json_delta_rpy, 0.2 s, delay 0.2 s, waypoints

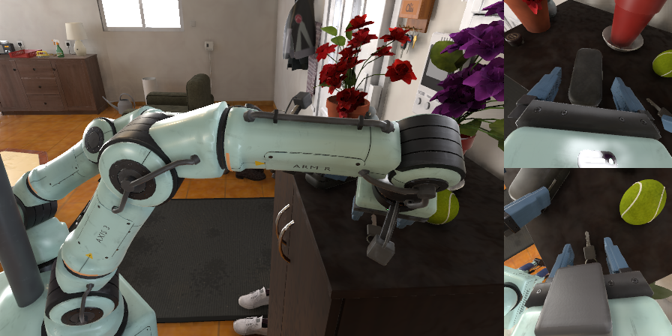R 346 -522 36, 56 26 -79, 42 -91 0, 60. L 429 -373 54, 85 -25 -47, -33 -94 -10, 94. Camera -100 -636 347, 65 58 -48, 67 -74 1

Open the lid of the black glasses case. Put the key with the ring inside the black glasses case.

{"right": {"position": {"x": 3.6, "y": 2.9, "z": -19.2}, "rotation": {"roll": -0.1, "pitch": 0.3, "yaw": -0.3}}, "left": {"position": {"x": 2.3, "y": 0.0, "z": -8.6}, "rotation": {"roll": -0.5, "pitch": 0.1, "yaw": -0.2}}}
